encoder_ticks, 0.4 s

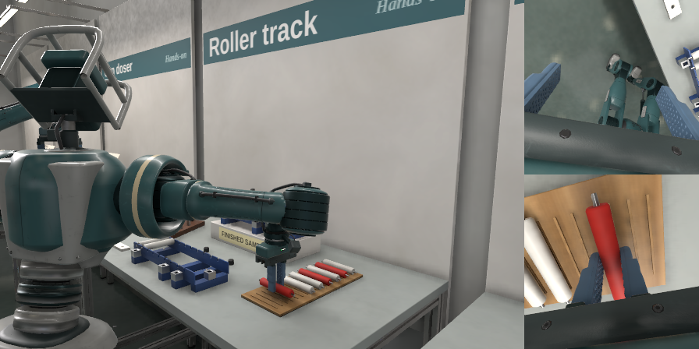R joints 87 99 -101 127 -98 78 -31, 288 -415 39, 0 0 -100, -87 50 0, 21. L joints 147 68 -115 103 117 -112 53, 362 361 338, 0 -1 -100, 29 -96 1, 110. Torso joints 398. Base. Camera -658 -664 468, 95 29 -13, 29 -96 1
3033,3173,899,3491,928,2938,1690,21,3720,2817,736,3218,3380,769,2653,110,398,0,0,2048

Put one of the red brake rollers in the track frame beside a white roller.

3066,3058,985,3546,992,3038,1700,0,3720,2817,736,3218,3380,769,2653,110,399,0,0,2048
